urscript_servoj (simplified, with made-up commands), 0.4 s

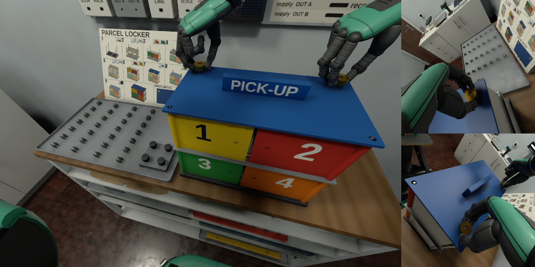R joints 118 42 -97 73 138 -93 -76, 515 -161 293, 0 -1 -100, -36 93 -1, 21, tips 15 27 124, 23 64 125, 6 63 125, -10 40 61, -21 40 55. L joints 139 11 -125 74 115 -113 145, 517 134 293, -1 1 -100, 19 -98 -1, 20, tips 14 -28 124, 24 -63 125, 6 -62 125, -10 -40 59, -21 -40 53. Torso joints 227. Base. Head 15 40. Camera 144 22 476, 64 20 -74, 26 -96 -4
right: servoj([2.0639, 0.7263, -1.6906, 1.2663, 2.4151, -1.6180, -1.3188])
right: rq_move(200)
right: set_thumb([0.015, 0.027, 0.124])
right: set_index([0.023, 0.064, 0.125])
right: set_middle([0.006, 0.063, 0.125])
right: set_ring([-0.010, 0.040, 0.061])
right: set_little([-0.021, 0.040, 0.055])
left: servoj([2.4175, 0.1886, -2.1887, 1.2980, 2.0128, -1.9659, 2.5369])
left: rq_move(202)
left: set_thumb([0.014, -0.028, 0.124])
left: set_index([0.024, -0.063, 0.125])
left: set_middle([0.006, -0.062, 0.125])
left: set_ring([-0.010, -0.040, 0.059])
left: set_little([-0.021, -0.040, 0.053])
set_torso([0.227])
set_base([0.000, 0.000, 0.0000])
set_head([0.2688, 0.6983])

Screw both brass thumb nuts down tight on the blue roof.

right: servoj([2.1592, 0.9077, -1.7691, 1.5499, 2.2908, -1.2737, -0.8122])
right: rq_move(240)
right: set_thumb([0.018, 0.052, 0.115])
right: set_index([0.022, 0.049, 0.120])
right: set_middle([0.005, 0.052, 0.120])
right: set_ring([-0.010, 0.041, 0.057])
right: set_little([-0.021, 0.041, 0.052])
left: servoj([2.5003, 0.3260, -2.1552, 1.5795, 1.8110, -1.7607, 2.2119])
left: rq_move(241)
left: set_thumb([0.019, -0.061, 0.110])
left: set_index([0.021, -0.047, 0.119])
left: set_middle([0.005, -0.047, 0.117])
left: set_ring([-0.010, -0.042, 0.057])
left: set_little([-0.021, -0.042, 0.051])
set_torso([0.229])
set_base([0.000, 0.000, -0.0003])
